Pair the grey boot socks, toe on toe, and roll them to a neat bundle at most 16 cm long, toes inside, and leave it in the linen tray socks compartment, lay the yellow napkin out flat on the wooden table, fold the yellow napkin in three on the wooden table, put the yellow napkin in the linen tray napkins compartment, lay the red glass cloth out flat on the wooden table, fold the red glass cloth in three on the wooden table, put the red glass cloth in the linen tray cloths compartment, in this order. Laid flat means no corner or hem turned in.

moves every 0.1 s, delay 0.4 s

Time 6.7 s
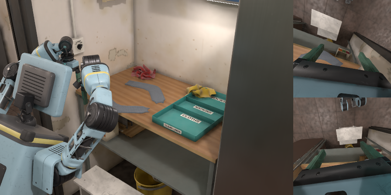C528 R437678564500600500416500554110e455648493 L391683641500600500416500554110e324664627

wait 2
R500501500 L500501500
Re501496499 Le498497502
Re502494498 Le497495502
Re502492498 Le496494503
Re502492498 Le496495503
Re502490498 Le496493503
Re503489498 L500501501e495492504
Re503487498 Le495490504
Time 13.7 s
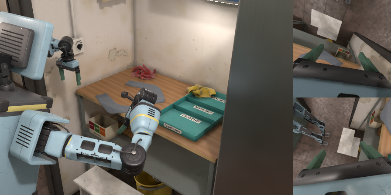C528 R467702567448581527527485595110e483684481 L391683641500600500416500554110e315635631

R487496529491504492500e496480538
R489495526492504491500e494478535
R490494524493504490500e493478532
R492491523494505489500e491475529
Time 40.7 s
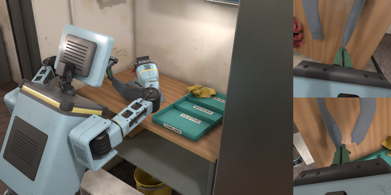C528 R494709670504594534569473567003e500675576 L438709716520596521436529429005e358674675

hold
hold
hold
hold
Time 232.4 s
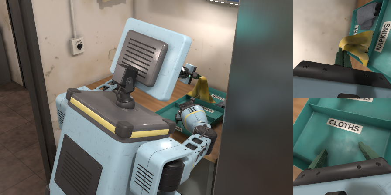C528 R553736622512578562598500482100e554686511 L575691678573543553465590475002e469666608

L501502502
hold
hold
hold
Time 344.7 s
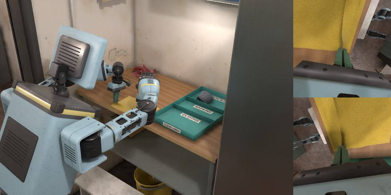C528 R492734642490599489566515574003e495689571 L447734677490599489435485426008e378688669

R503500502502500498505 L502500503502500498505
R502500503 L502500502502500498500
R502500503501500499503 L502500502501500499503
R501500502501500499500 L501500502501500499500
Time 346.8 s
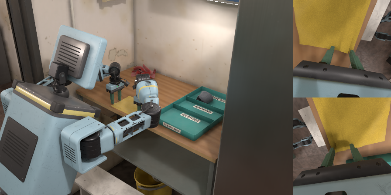C528 R491735641500600500566500575048e500690566 L448735679500600499434499425048e372688671

R502501501500500500500 L501500502500500500497
R502500502500500500497 L502500503
R502500503 L503499503
R502498503 L503498503
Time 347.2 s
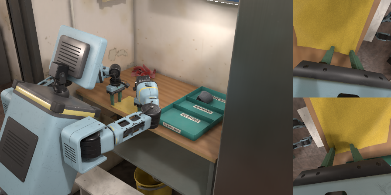C528 R491737642500600500566500575049e500691566 L448737679499600499434499425052e372690671

R502496503 L502497502
R502495502 L502496501
R501495502 L502495501
R502495502 L502495502
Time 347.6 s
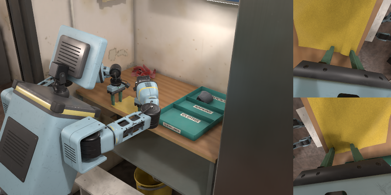C528 R492737643500600500566500575050e500691566 L449737680499600499434499425049e373689671

R502496502 L502495503
R502496502 L502496503
R502496503 L502496503
R503497504 L503497503
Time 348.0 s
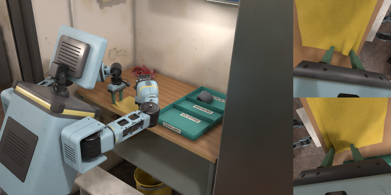C528 R493736644501600500566500575050e499690567 L450736681499600499434499425049e374689670

R503498504 L504497503
R504498504 L503498504
R504498504 L503499504
R504499504 L503500504
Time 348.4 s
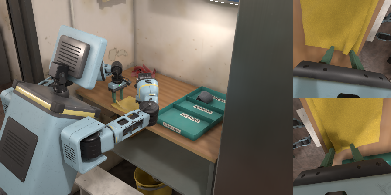C528 R494734645500600500566500575050e498688568 L451734682499600499434499425049e376688670

R504500504 L503500504
R504500504 L504500504
R503500504 L504500505
R503500504 L504500505
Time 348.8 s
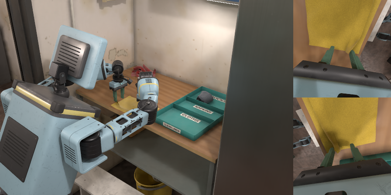C528 R495733646500600500566500575050e496687570 L452733684499600499434499425049e378687669

R504500504 L504500504
R504500504 L504500504
R504500504 L504500504
R504501504 L504500504
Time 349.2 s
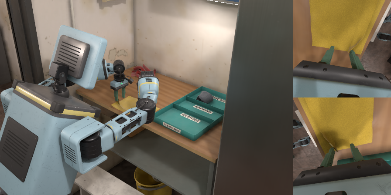C528 R497733648500600500566500575050e494687572 L454733685499600499434499425049e380687668

R503501504 L503501504
R503501504 L503501504
R504500504 L503501504
R503501503
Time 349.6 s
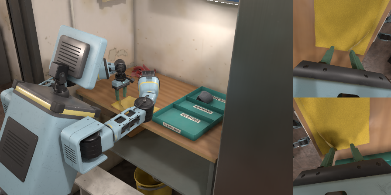C528 R498733650500600500566500575050e492686574 L455733687499600499434499425049e382686667

L502500502
hold
R501500500
hold
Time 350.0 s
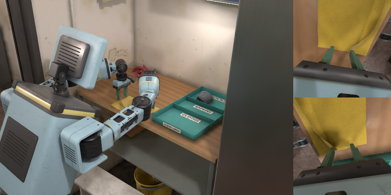C528 R500733652500600500566500575050e489686576 L457733689499600499434499425049e385686666

hold
hold
hold
hold
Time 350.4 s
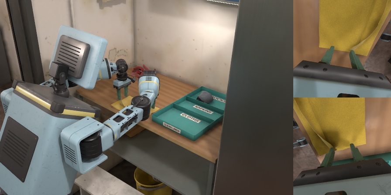C528 R500733652500600500566500575050e489686576 L457733690499600499434499425049e385686665

R498500501501500502500 L501501499499500498500
R497501501503500504500 L502501497498500496500
R496502502505500505500 L503502495496500495500
R495502503506500506500 L504502494494500494500
R493502504507500508500 L505502493493500492500
R492502505508500509500 L506502492492500491500
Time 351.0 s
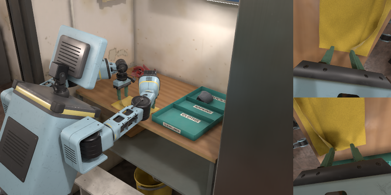C528 R500733652499600501566500575050e489686576 L458733689501600498434500425049e385686665

R491502505508500509500 L506502491492500492500
R491502505507500509500 L507502490492500492500
R490502505507500509500 L507501490492499491500
R489501506508500509500 L507502490492500491500
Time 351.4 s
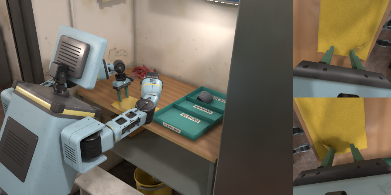C528 R497734654488599510566500575050e493689573 L460734687512599490434500425049e381689667

R489500507508500509500 L508501490492500491500
R489501507508500509500 L509501490492500491500
R489501508508500509500 L509501490492500491500
R489501508507500508500 L510500489493500492500
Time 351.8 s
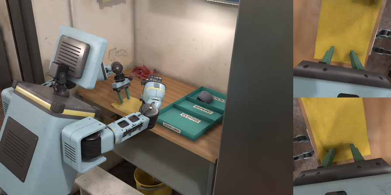C528 R494735656477595520566500575050e497693569 L462735683523595480434500425049e378693669

R489500509506500506500 L510500490494500494500
R489501509504500504500 L509500491496500496500
R490500508503500503500 L509501492497500497500
R492500507502500503500 L508500493498500497500
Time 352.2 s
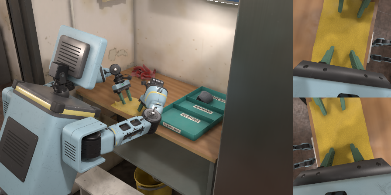C528 R488735659463587532566500575050e499698566 L467735678537587467434500425049e375698670

R495500505502500502500 L506500494499500498500
R496500504 L504500496499500499500
R499500503 L503500499499500499500
R501500503 L502499502
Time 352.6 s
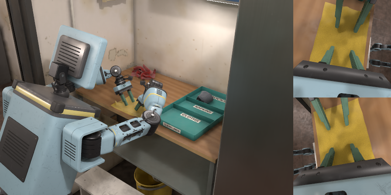C528 R484735662458583537566500575050e498701566 L470735675541583463434499425049e376701669

R503499504 L503499504
R504498505 L505499505
R505499505 L506499505
R505499506 L505498505
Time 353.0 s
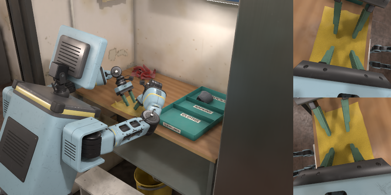C528 R483735664457582538566500575050e497701568 L472735673543581461434500425049e377701668

R505499506 L505498506
R504498505 L504499505
R504499504 L503500504
L503500503
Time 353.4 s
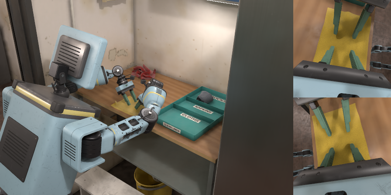C528 R485735667457582538566500575050e495700570 L474735675543581461434500425049e380700667

R501500501
hold
hold
hold
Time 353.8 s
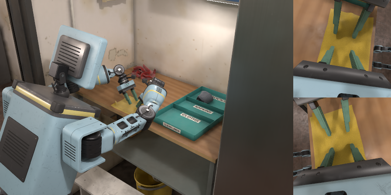C528 R486734669457582538566500575050e492698573 L476734677543581461434500425049e383699666

R502498498499500499500 L497497502501500501500
R503495494498500498500 L494494503502500502500
R504491490497500497500 L490490503503500504500
R505488487496500496500 L487489503504500505500
R506487484495500494500 L484488504505500506500
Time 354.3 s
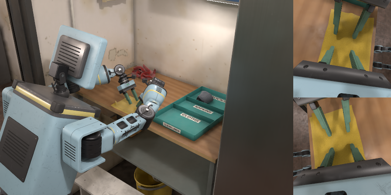C528 R486734669457582538566500575050e492697573 L476734677543581461434500425049e383699666

R506489482494500493500 L480489505506500507500
R507491479493500493500 L478492505507500508500
R508494477492500492500 L476494504507500508500
R507495476492500491500 L476495503507500508500
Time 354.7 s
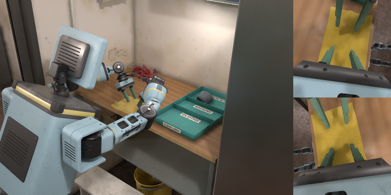C528 R488731665461585534566500575050e494695571 L472730679539585465434500425049e381696667

R507496476492500492500 L476496504508500509500
R506497478493500493500 L477497504507500508500e488489505
R505499481494500493500 L479499503506500507500
R503499485495500495500 L484499502504500505500
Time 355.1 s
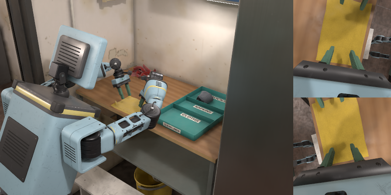C528 R491727657469591527566500575050e499691567 L464727680531591473434500425049e376691670

R502499489496500497500 L489499501503501504500
R501501494
hold
R500500500 L500500500
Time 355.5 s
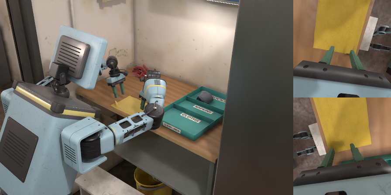C528 R494726646482597516567500575050e503689562 L453726682518597484434500424049e370688672

hold
hold
hold
R499502499499500499500 L500502499501500501500
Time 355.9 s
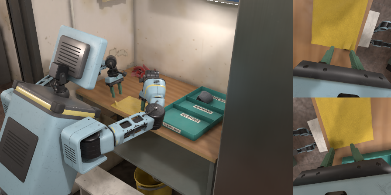C528 R495725643485598513567500575050e504688561 L450725682515598487434500425049e368687672

R498504498499500498500 L499504497502500502500
R496506498498500497500 L498506496502500503500
R495508498497500496500 L498508496503500504500
R495510498496500495500 L498510495504500504500
R496512498495500495500 L498512495505500505500
R496512498495499495500 L499513496504500505500
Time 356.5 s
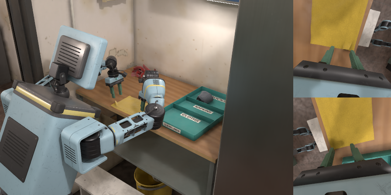C528 R494726643486598512567500575050e504689561 L450726682513598488434500425049e369687672

R497513498496500496500 L500513497504500505500
R498512499497500496500 L500512499504500504500
R499511500497500497500 L500510499503500503500
R499509500498500498500 L499508499
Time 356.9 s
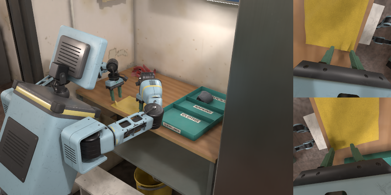C528 R493730642492599507567500574050e503689563 L449730680508599493434500425049e370687672

R500506500499500499500 L500506500501500501500
R501503501
L502501501
R502500502 L502500503
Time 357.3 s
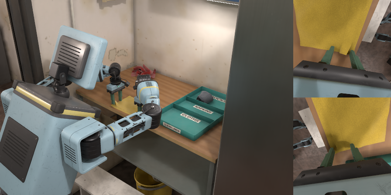C528 R491735642499600501566500575050e501690565 L449735679501600499434500425049e372689671

R503500503 L502500503
R503498504 L503498503
R503496503 L503496502
R502495503 L503496502
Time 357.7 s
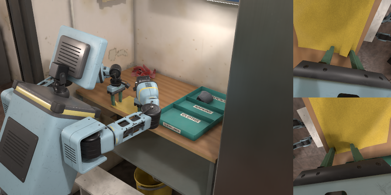C528 R491737642500600500566500575050e500691566 L449737679500600500434500425049e373689671

R502496503 L503496503
R503497503 L503497504
R504498503 L504498504
R504499504 L504499504
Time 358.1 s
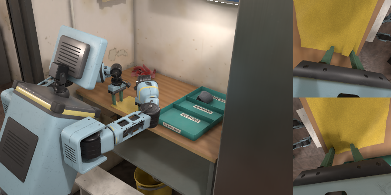C528 R493737643500600500566500575050e499690567 L450736680500600500434500425049e374689670

R503500505 L504500504
R502501506 L505501503499500499500
R502501506501500501500 L505501503498500498500
R502501505502500502500 L504501502498500498500
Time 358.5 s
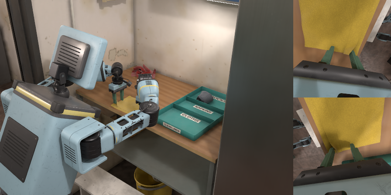C528 R494735644500600500566500575050e498689568 L451735681500600500434500425049e376688670

R501502504502500502500 L504501501499500498500
R501502504502500502500 L504502500499500499500
R500501503 L502502501499500499500
L501501501
